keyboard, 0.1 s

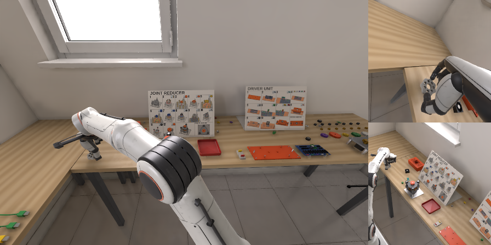R -464 538 503, -1 100 0, -74 -1 68, 30, tips 22 31 159, 23 101 160, 9 64 89, -14 60 80, -31 59 72. Base. Camera 585, 0 56 83, 100 0 0

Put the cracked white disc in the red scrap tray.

> r20 s1 x15
